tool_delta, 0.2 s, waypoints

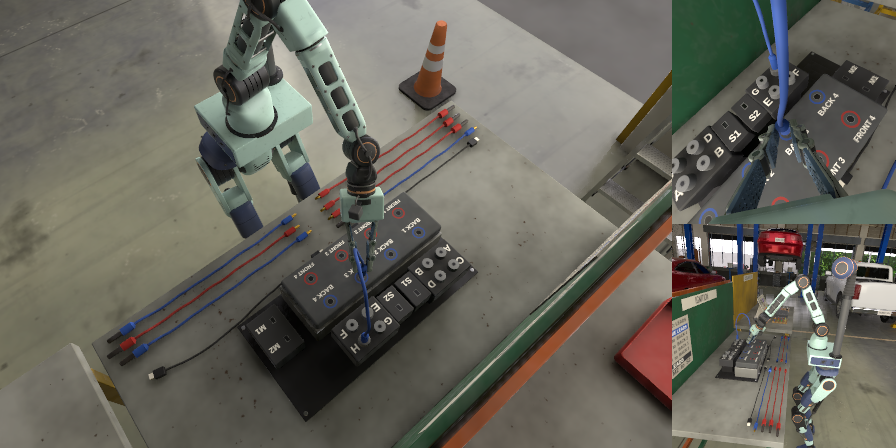R 53 979 452, 2 81 -58, -100 -2 -7, 20. Base. Camera 1161, -1 87 50, 100 1 0

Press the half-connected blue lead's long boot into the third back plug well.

R497500505500499500490 B500500500
